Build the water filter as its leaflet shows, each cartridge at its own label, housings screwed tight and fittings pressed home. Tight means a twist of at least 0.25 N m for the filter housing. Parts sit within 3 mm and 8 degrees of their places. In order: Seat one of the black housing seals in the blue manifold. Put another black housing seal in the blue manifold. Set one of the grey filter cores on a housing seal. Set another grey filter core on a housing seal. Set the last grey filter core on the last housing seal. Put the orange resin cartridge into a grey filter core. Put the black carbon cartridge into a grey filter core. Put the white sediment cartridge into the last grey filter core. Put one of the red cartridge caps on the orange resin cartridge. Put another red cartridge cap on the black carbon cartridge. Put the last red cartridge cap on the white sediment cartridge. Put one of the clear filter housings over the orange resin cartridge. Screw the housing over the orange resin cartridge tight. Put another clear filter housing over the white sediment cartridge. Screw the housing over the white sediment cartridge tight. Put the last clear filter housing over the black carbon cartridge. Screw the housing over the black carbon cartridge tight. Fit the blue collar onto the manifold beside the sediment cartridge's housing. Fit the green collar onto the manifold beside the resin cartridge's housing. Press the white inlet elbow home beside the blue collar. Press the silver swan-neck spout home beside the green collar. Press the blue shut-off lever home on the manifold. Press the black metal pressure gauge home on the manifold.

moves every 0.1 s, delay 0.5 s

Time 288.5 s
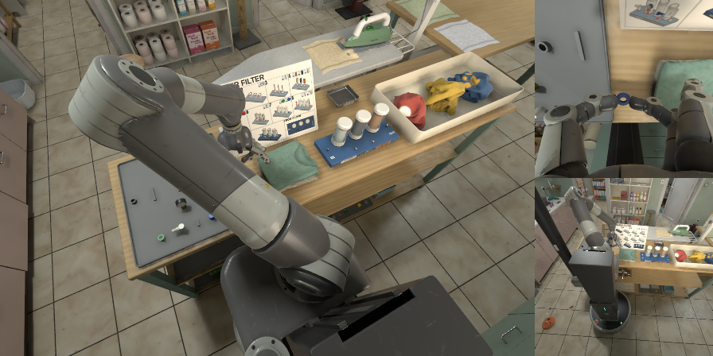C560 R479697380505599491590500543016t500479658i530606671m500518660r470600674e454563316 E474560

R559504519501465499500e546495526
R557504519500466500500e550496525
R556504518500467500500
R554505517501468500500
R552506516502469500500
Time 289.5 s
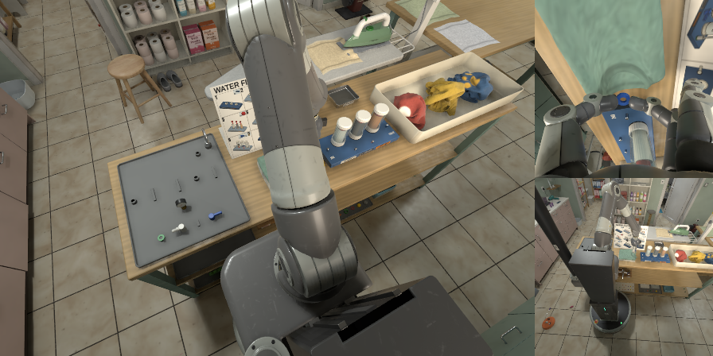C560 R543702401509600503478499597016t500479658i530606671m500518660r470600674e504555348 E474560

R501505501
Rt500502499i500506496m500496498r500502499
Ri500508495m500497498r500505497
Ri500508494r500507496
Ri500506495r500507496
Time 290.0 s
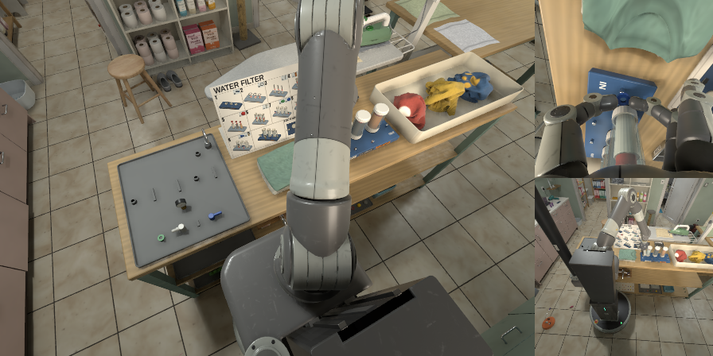C560 R563708407507599507440498580016t500479658i530606671m500518660r470600674e527559354 E474560

Rt500502500i500503498r500505497
Ri500498501r500504498
hold
Rt500502499i500499500
Ri500498501
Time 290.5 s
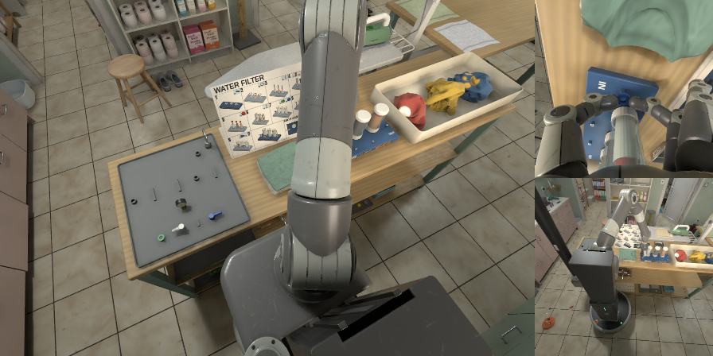C560 R564709408507599508439498579016t500479658i530612668m500518659r470604672e528560354 E474560

R501501500499499500500
R502504500498499500500
R502506500498500500500
R501507500
R500508500499500500500
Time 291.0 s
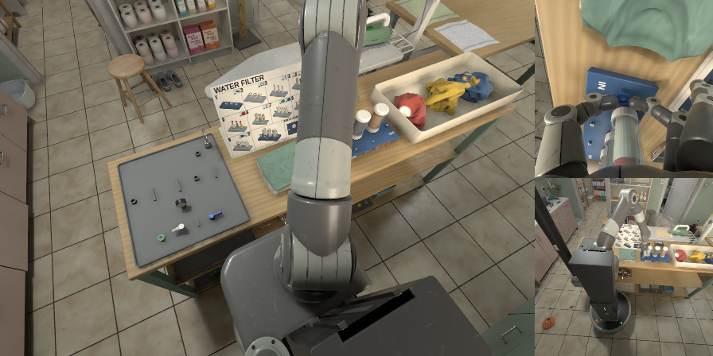C560 R564709408507599508439498579016t500479659i530612667m500518659r470610668e528560354 E474560

R500509500
R500510500
R500510500
R500509500
R500507500i500498501m500496500r500499500
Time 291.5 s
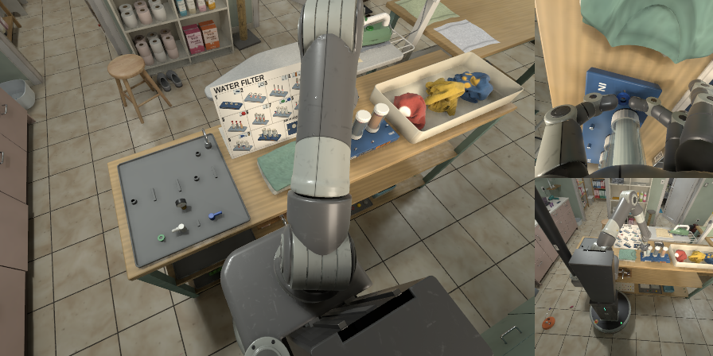C560 R565712408507600506439500579016t500479659i530610668m500518659r470610668e528562356 E474560

Rt500502501i500496502r500498501
Ri500494503m500495499r500496502
Ri500494503r500494504
R500503500i500495503r500493504
R500498500
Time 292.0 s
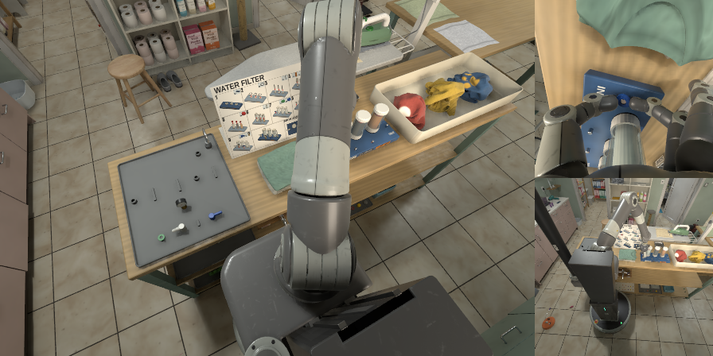C560 R565715408507600505438500579016t500479657i530610668m500518658r470610668e529565358 E474560

R500493500
R501489499
R501490499t500504498i500498501r500498501
R500494500500499499500
hold
R499500500500500500500
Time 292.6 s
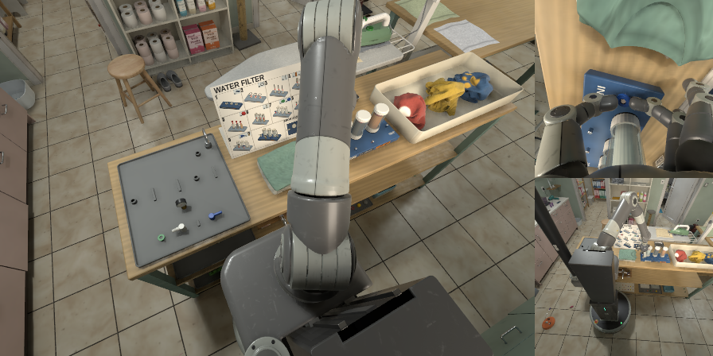C560 R565714408507600505438500579016t500479657i530602672m500518658r470603672e529564357 E474560

hold
hold
hold
hold
R501494500500499500500
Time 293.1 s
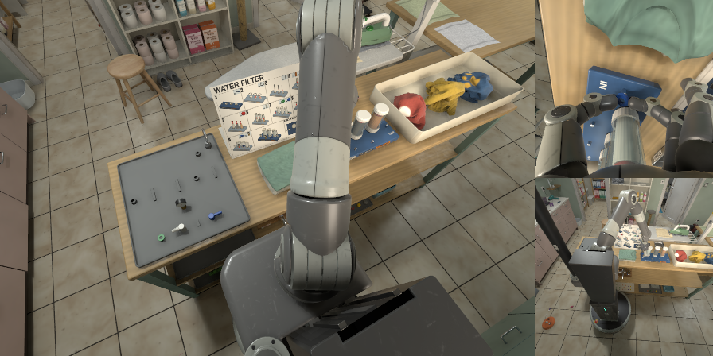C560 R565710408507600505438500578015t500479659i530600673m500517658r470600674e528562356 E474560

R502488500500498500500e497493495
R506486498500493500500e502491493
R510487496500487500500
R515491496501484499500
R515494496501483499500
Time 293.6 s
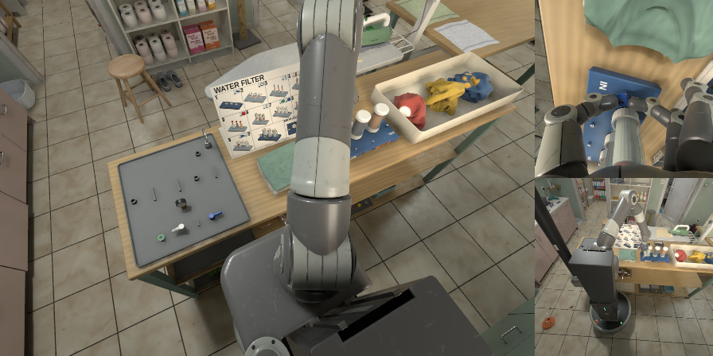C560 R565710407507600505438500578015t500479659i530600673m500517658r470600674e528562356 E474560

R514497495500483500500t500504497m500497500
R515498496501483500500
R515499496501483500500
R515499495501483500500
R514500496501483500500
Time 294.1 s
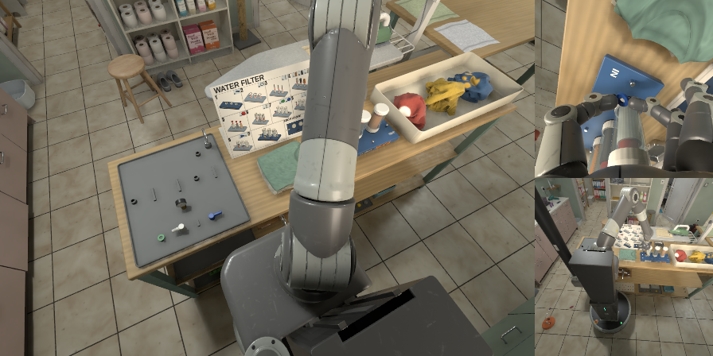C560 R570704406507599508423500564015t500479659i530600673m500517658r470600674e532557352 E474560

R514503496501484500500
R513510496501486500500
R510517497501489500500
R505518498501493500500
R502515499
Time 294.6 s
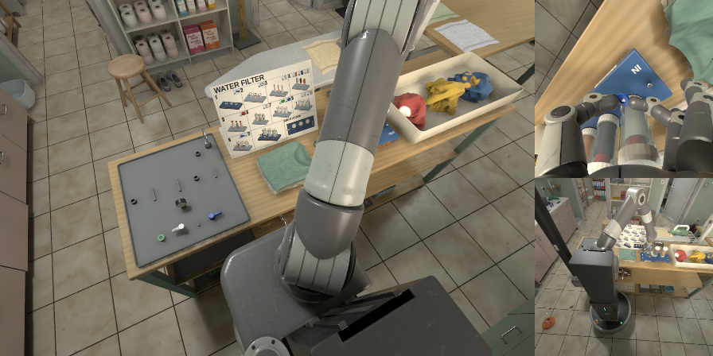C560 R578703404504599511406500535015t500479658i530600674m500517659r470600674e544554347 E474560

R500511500
R500509500
R500508500
R500507500
hold
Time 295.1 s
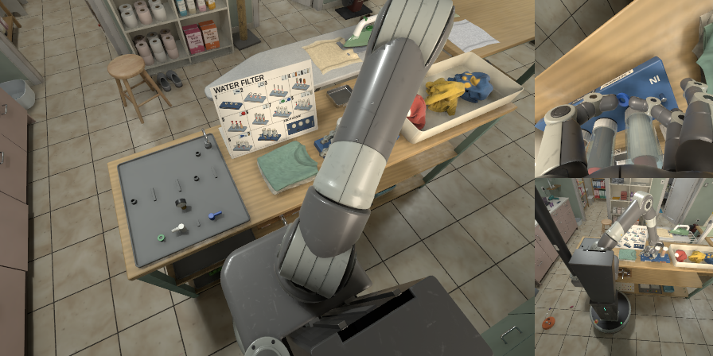C560 R583710402502599513401500514015t500479658i530600674m500517659r470600674e556558346 E474560

Rt500503498m500497499
R500501500499499499500t500501500m500499500
Rt500499500m500501500
Rt500498500m500502500
Rt500496500m500504500
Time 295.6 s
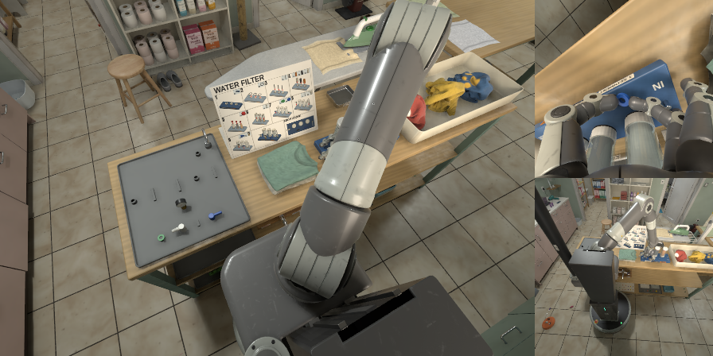C560 R583715402501599513401500514015t500479658i530600674m500517659r470601673e558562348 E474560

Rt500495500m500505500
Rt500493499i500512493m500508500r500510495
Ri500518489r500514492
Ri500519487r500516490
Ri500513491m500502501r500515488
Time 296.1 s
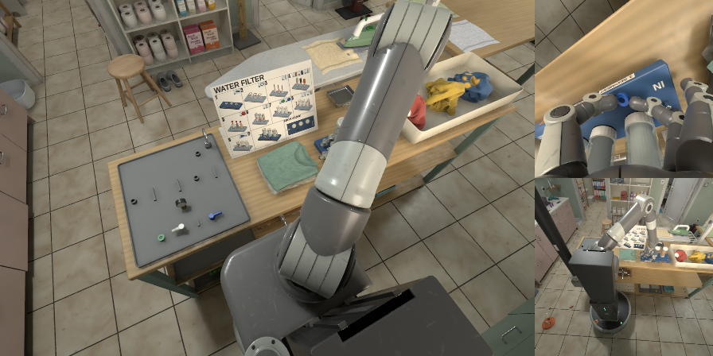C560 R584714402501599513401500514018t500478659i530600674m500519659r470601673e558562348 E474560

Ri500508494r500508494
R500500499i500505496r500505496
Rr500504496
Ri500499500
Ri500503497r500503497
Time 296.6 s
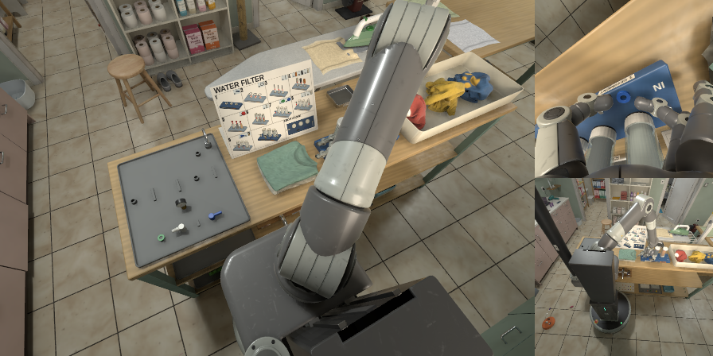C560 R584715402502599513401500513033t500471658i530617663m500527659r470616664e558562348 E474560

Rr500505496
Ri500503497
Ri500505496
Rr500501499
R500501500
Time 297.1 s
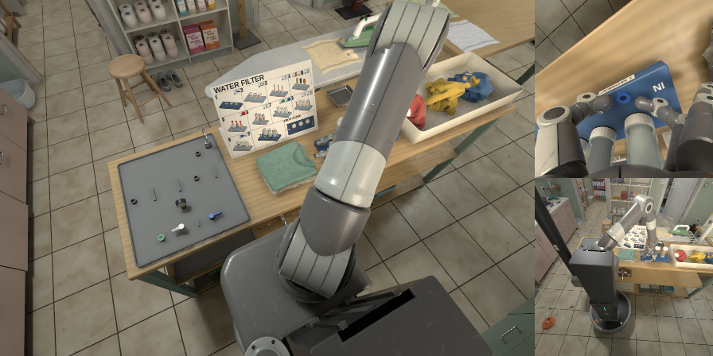C560 R583715402502599512401500513034t500470658i530621661m500528660r470621661e557562348 E474560

R499503501i500502498
R499505501
R499504501i500502498
R499502500i500502498
hold
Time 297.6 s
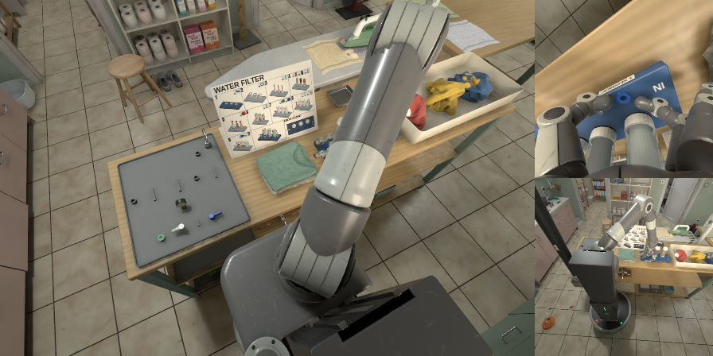C560 R584715402502599512401500513034t500470658i530623658m500528660r470625656e557562348 E474560

Rt500508500m500492500
Rt500501500i500502498m500499500r500499501
Rt500502499i500499500m500496499r500496504
Rt500502499i500495504m500497498r500493506
Ri500494505m500497499r500492507
Rt500501500m500499500r500494505
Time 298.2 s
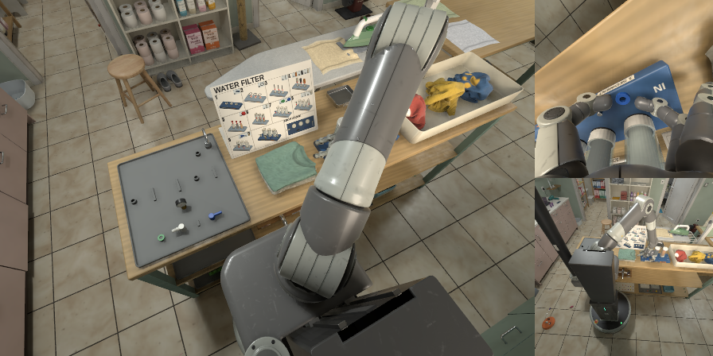C560 R583716403502599512401500514034t500470658i530623659m500527660r470625656e558563349 E474560

Rt500501500m500499500
Rt500502500m500499500
Ri500501499m500498500r500498501
Rt500503500i500499500m500497500r500497502
Ri500499501r500496503
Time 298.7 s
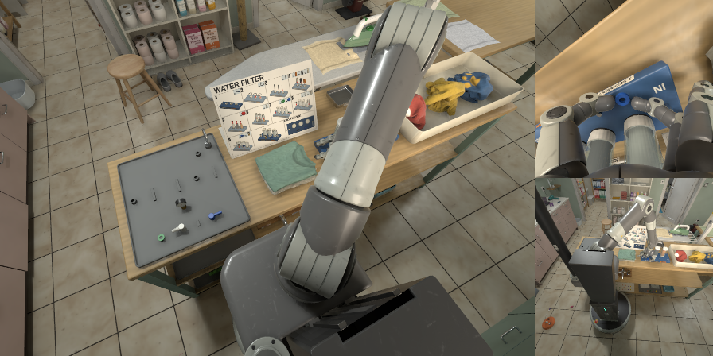C560 R583716402502599512401500513024t500474657i530615665m500521658r470618663e558563349 E474560

Rt500503500i500499500m500497500r500493505
Rr500493505
Ri500502498r500495504
R500495500t500503499i500504497m500497499r500495503
R500487500500501500500
R499473500500503500500t500502499i500506496r500498501
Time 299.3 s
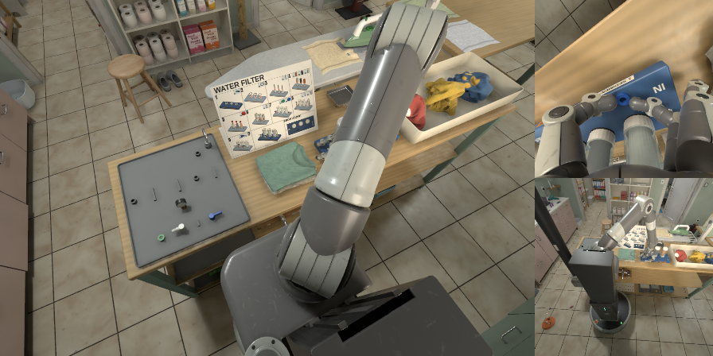C560 R583716403502599513401500513018t500477657i530610669m500518658r470616665e558563349 E474560

R497461501500505499500i500508495m500498500r500498501e478474488
R492463502500508499500i500508494e473477491
R487475503499513500500i500507495r500499500
R486490505499516500500t500502499i500503498m500497498
R485502506499517500500t500503499i500499501m500496498r500499500
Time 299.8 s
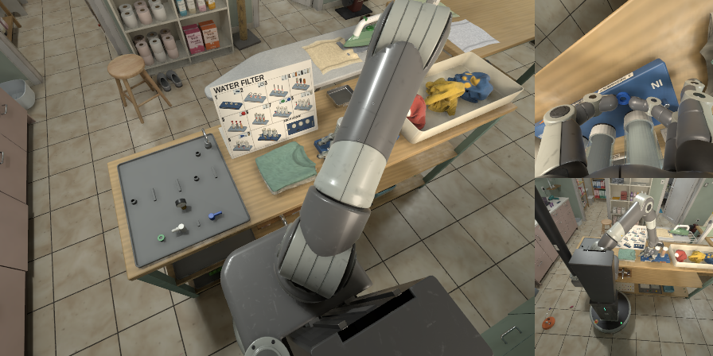C560 R583712402502599513401500515016t500478658i530606671m500518659r470609669e557561347 E474560

R484509505500518500500i500498501m500495498r500498501
R484512504500518500500i500498501r500496503
R485513504500518500500i500499501r500495503
R485512505500518500500i500501499
R485512504500517500500r500497502
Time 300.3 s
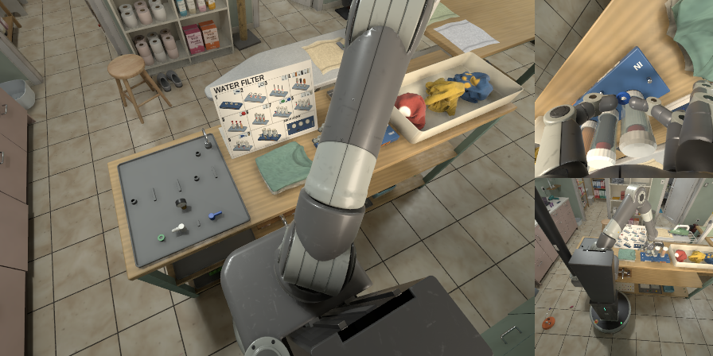C560 R578699404505599512407500536016t500479657i530615665m500518659r470607670e545551344 E474560

R485512504500517499500
R489511503500513499500
R493508502500507500500
R497505501500503500500
R499502500500502500500t500502499m500497498r500500499
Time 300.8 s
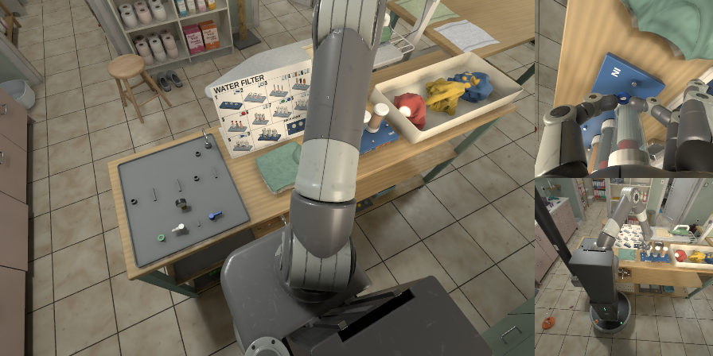C560 R569705407508599509425500566016t500479658i530608670m500518660r470602673e533556351 E474560

R499501500i500507495r500504498
Ri500508494r500506496
Ri500509494m500497499r500507496
Ri500508494r500505497
hold
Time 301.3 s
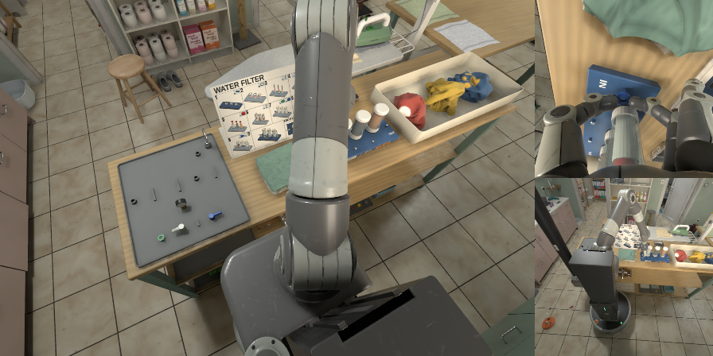C560 R565710408510599508438501578016t500479658i530606671m500518660r470601674e525561355 E474560

hold
R500502500500500501500
R501504500499500501500
R501504500499500501500
R500504500
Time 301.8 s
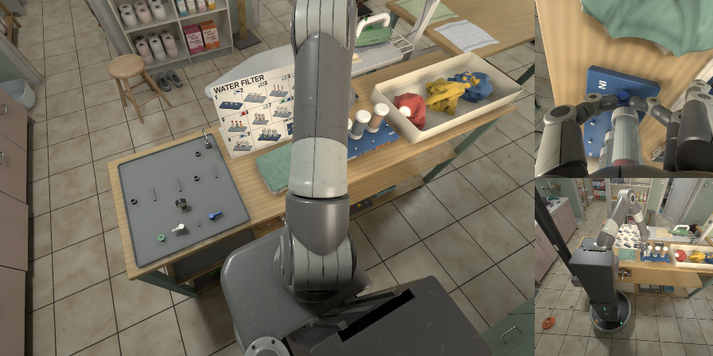C560 R565710408510599507438501579016t500479658i530611668m500518660r470608670e525561355 E474560

R500504499
R500503500
hold
hold
hold
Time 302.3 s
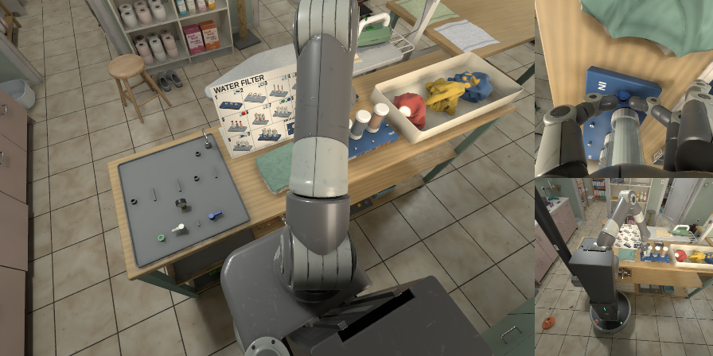C560 R565712408509599507438500579016t500479658i530612668m500518660r470609669e526562356 E474560

hold
hold
hold
R500501499
R499503499
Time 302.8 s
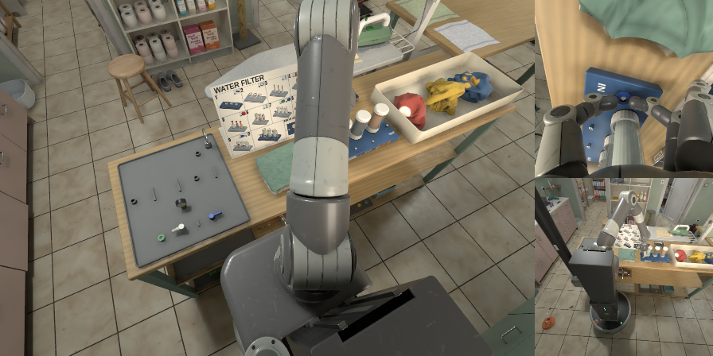C560 R565713408509599507438500579016t500479658i530612668m500518660r470609669e527563357 E474560

R499505500
R500506500
R500506500
R500505500
R500503500
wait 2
Rt500501500i500502498m500498499
